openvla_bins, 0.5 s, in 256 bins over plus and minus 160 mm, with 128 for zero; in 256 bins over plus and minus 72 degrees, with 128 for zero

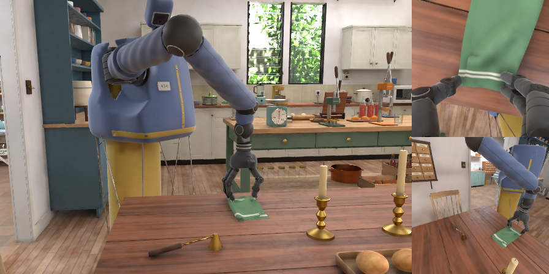R 151 229 1385, 1 99 15, -97 4 -25, 78, tips 0 -49 177, 15 50 178, -15 54 178. Camera 464, 0 -99 -16

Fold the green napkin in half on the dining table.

128 125 128 128 128 129 124 128 128 128 128 128 128 128 119 128
